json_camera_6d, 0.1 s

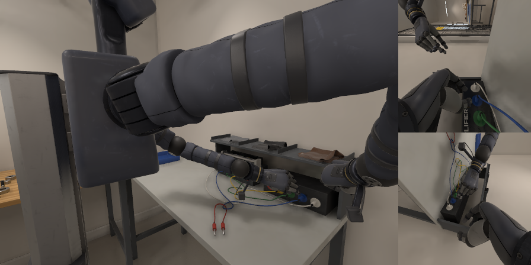R 426 172 546, 69 53 49, -51 -12 85, 12, tips 14 28 124, 15 66 125, 7 43 74, -10 40 66, -22 39 60. L 366 234 730, 79 49 37, -51 18 84, 9, tips 15 -30 124, 15 -65 126, 6 -43 74, -10 -40 66, -21 -39 59. Base. Camera 432, -2 -99 -15
{"right": {"position": [0.426, 0.172, 0.546], "rotation": [-0.509, 0.840, -0.190, -0.514, -0.119, 0.849], "gripper": 0.012, "thumb": [0.014, 0.028, 0.124], "index": [0.015, 0.066, 0.125], "middle": [0.007, 0.043, 0.074], "ring": [-0.010, 0.040, 0.066], "little": [-0.022, 0.039, 0.060]}, "left": {"position": [0.366, 0.234, 0.730], "rotation": [-0.345, 0.853, -0.391, -0.506, 0.181, 0.843], "gripper": 0.009, "thumb": [0.015, -0.030, 0.124], "index": [0.015, -0.065, 0.126], "middle": [0.006, -0.043, 0.074], "ring": [-0.010, -0.040, 0.066], "little": [-0.021, -0.039, 0.059]}, "base": [0.000, 0.000, 0.000]}

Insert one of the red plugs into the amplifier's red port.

{"right": {"position": [0.426, 0.172, 0.547], "rotation": [-0.509, 0.839, -0.191, -0.514, -0.118, 0.849], "gripper": 0.012, "thumb": [0.014, 0.028, 0.124], "index": [0.015, 0.066, 0.125], "middle": [0.007, 0.044, 0.074], "ring": [-0.010, 0.041, 0.065], "little": [-0.021, 0.039, 0.060]}, "left": {"position": [0.352, 0.228, 0.723], "rotation": [-0.406, 0.846, -0.345, -0.433, 0.154, 0.888], "gripper": 0.009, "thumb": [0.015, -0.030, 0.124], "index": [0.015, -0.065, 0.126], "middle": [0.006, -0.043, 0.074], "ring": [-0.010, -0.040, 0.066], "little": [-0.021, -0.039, 0.059]}, "base": [0.000, 0.000, 0.000]}
